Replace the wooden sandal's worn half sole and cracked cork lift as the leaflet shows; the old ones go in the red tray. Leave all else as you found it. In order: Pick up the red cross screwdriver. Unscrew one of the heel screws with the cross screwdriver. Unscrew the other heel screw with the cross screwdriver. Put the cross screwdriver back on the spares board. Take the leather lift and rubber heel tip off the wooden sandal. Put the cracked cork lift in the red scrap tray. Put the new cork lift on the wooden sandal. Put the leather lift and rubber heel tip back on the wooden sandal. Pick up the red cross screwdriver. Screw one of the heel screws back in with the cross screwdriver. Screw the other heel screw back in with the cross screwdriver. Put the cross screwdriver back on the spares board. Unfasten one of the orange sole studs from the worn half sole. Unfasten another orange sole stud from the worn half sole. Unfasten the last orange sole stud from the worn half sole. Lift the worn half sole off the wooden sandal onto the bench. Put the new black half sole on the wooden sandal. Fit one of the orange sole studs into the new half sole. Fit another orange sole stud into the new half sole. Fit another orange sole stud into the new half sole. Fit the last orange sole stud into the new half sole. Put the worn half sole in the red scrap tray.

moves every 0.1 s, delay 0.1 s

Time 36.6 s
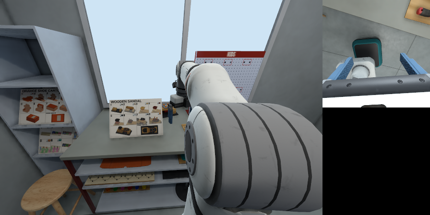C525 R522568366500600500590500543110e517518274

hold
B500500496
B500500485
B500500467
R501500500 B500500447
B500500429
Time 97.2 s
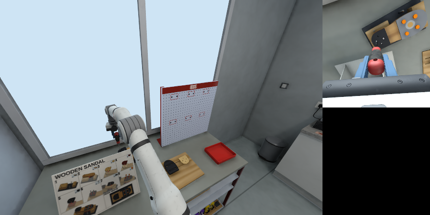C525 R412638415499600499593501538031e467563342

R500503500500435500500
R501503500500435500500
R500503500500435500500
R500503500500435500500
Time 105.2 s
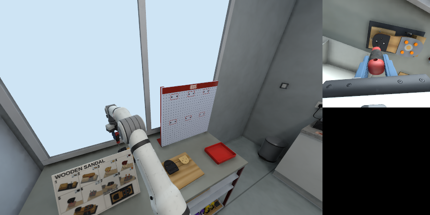C525 R412638415500600499550501587031e467563342

R500502500500435500500
R501502500500435500500
R500502500500435500500
R500502500501435500500
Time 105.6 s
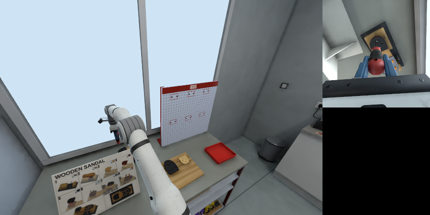C525 R412638415500600499463501593031e467563342

R500502500501434500500
R500502500501434500500
R500502500500435499500
R500502500500439499500
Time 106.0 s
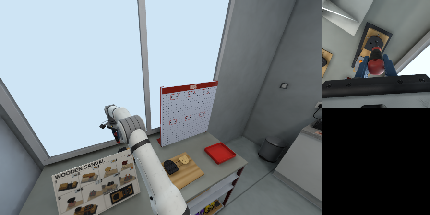C525 R412638415500600500404500529031e467563341

R500502500500446499500
R500502500500466500500
R500502500500485500500
hold
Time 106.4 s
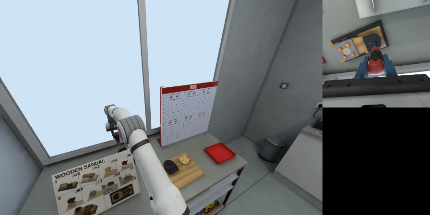C525 R412638415500600501408501460031e467563341

hold
R500498500
R500494500500503500500
R500492500500516500500
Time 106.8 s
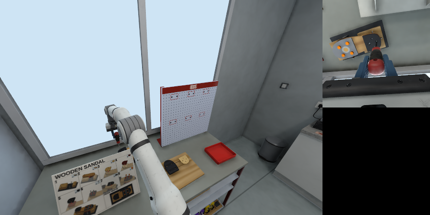C525 R412638415500600501409501457031e467563341

R501493500500533500500
R502495500500549500500
R503496501500558500500
R503495501500563500500
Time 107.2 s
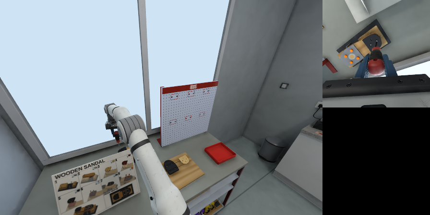C525 R412635415501600500400501497031e467562341

R503495502500564500500
R504496502500564500500
R505496502500564500500
R505496502500565500500
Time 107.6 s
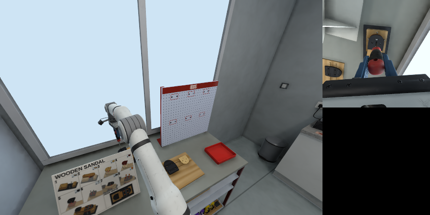C525 R414634416501600500434501575031e468562341

R505496503500565500500
R505497503500564500500
R505497503500564501500
R505496502500564501500
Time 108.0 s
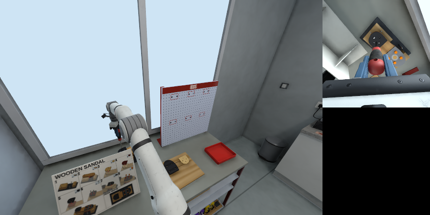C525 R416633417501600500517500598031e469562342

R505496502500565501500
R505497502499565500500
R505498503499564500500
R505498503500564500500
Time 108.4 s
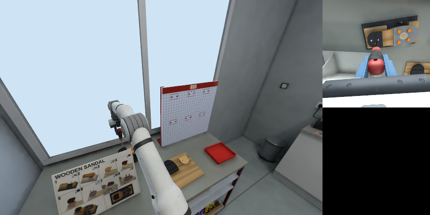C525 R417631418500600500588501547031e470561342

R505498503500564500500
R504497502500565501500
R503498502500565501500
R503498501500564500500
